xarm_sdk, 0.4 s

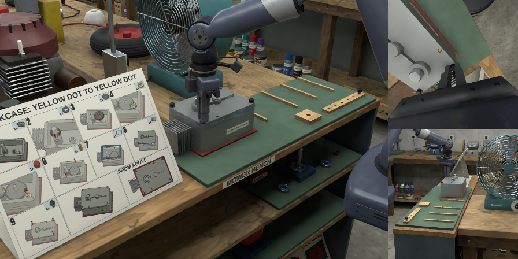R 548 187 126, 0 1 -100, -82 58 1, 12. Base. Camera -48 1046 653, 52 -71 -48, -81 -59 0
arm.set_servo_cartesian([548.4, 186.6, 126.2, 179.6, 0.3, -125.2])
arm.set_gripper_position(94)
base.move(0.0, 0.0, 0.0)

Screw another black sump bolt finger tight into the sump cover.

arm.set_servo_cartesian([548.5, 186.9, 126.4, 179.6, 0.2, -125.2])
arm.set_gripper_position(210)
base.move(0.0, 0.1, 0.0)
